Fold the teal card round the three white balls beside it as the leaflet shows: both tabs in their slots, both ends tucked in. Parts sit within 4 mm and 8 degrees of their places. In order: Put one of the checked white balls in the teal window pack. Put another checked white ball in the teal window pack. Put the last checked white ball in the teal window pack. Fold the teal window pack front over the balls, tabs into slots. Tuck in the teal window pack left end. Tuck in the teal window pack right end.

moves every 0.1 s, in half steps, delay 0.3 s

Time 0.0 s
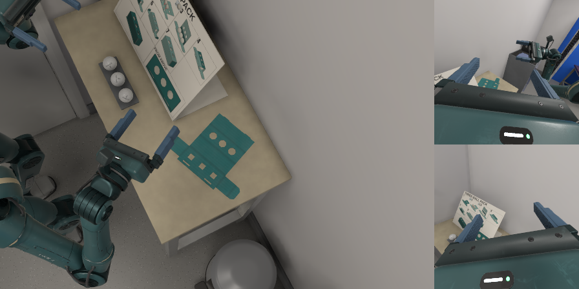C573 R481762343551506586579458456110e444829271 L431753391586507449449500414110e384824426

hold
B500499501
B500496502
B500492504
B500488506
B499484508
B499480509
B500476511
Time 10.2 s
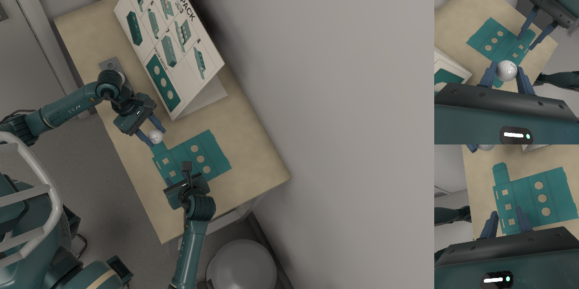C573 R497858333472579554589500546046e494839234 L482848356554574461442500419041e390842356

R574488459502506500500 L529520447500508500500e520502476
R569492463502506500518 L526522453500508500500
R557496468502504500500 L521524462500506498500
R544496476502504502500 L515524470500506498500
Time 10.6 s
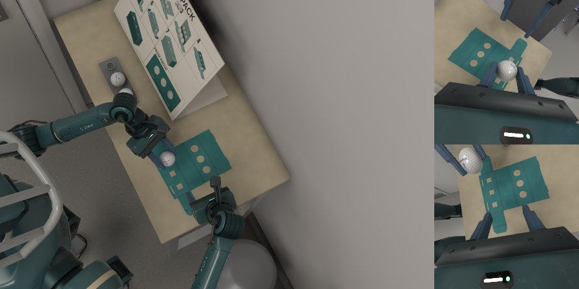C573 R515854323473578557590500543074e498834227 L490852342553573457438500422041e395843350

R525498486 L506516483
L502506496
hold
hold
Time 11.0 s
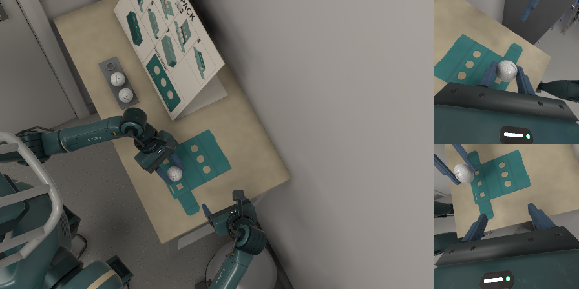C573 R526853317474576559592500540087e500831224 L494857334551573455434500425041e397843348

hold
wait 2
L507512493500498500500
L515526485
L514536483500498500500
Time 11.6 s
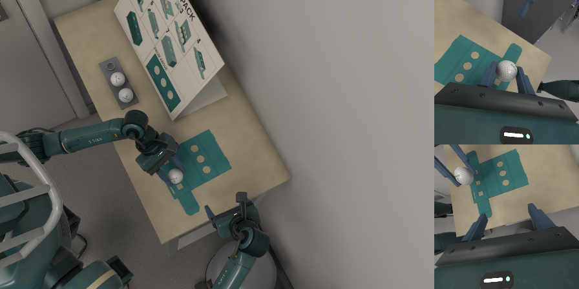C573 R526853317474577559592500540087e500831224 L494857334551573455434500425041e397843348

R502500500 L511538487500496500500
L507538493500496500500
R500500500 L504532496500496500500
L502520498e497504488
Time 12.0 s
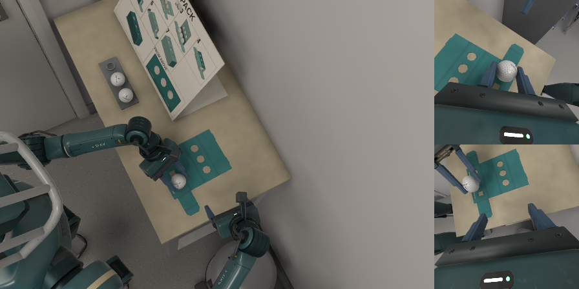C573 R526853317474577559592500540087e500831224 L497864331552573456435500424041e397844345

L500508500500500500513
L500502500
hold
hold
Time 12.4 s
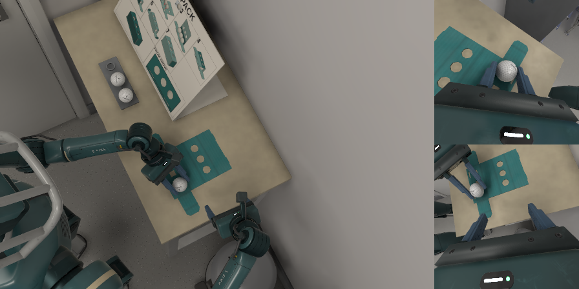C573 R526853317474577559592500540087e500831224 L498869331553573457436500423044e396845343

L498496502
L493480511
L488462519
L479452532500498500500
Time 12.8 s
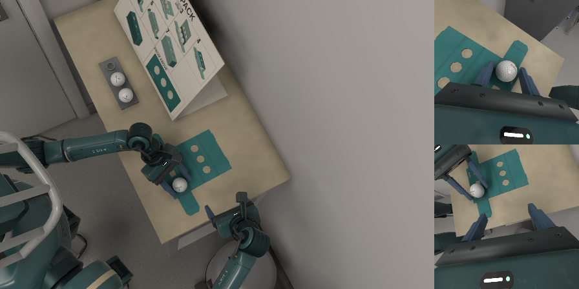C573 R526853317474577559592500540087e500831224 L498869331552573457436500423054e396845343

L472452545500496500500
L463454560500494502500e480498526
L456458570500492502503e475500529
L449464579500490502500e467498535
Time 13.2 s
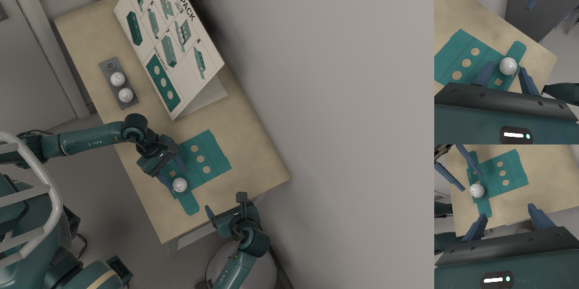C573 R526853317474577559592500540087e500831224 L493859337553573458438500422054e394844348

L444468588500490502500e461496538
L440474592500490500500e457494538
L440480592500490500505e455494536
L439486594500490502500e457492536
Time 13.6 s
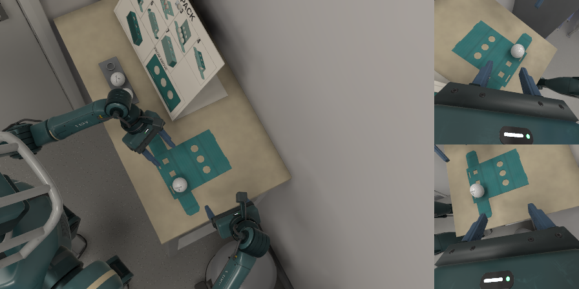C573 R526853317474576559592500540087e500831224 L482851354555574462443500418057e387844355

L439490594500490502503e457490534
L439494594500490502500e457488532
L439498594500490502500e459486530
L444502590502490502500e462486526
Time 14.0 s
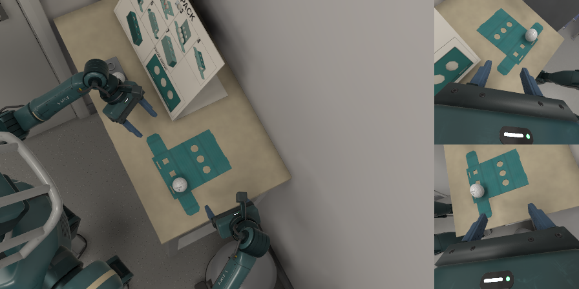C573 R526853317474576559592500540087e500831224 L471848372558574466449500414065e380843361

L448506583502488502505e466486521
L451508577500488502500e469488517
L454510571500490502500e473490517
L460514562502490502500e477492512
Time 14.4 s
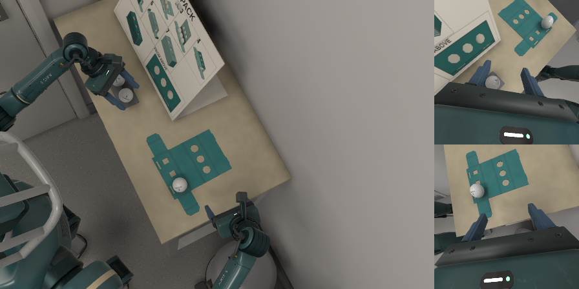C573 R526853317474577559592500540087e500831224 L458847392559575471456500410069e371840368

L465516556502490502500
L472518547500490500500
L477520538500490500500
L488514523
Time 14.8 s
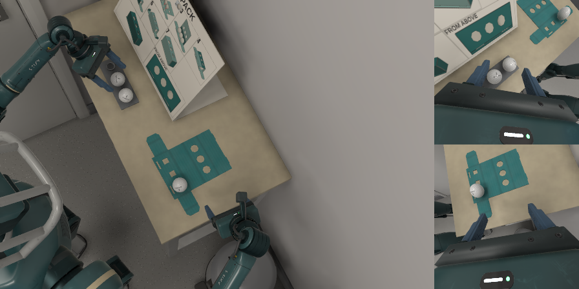C573 R526853317474577559592500540087e500831224 L447850408561576476464500407070e364837372

hold
L500500500
hold
L500500500500498502500
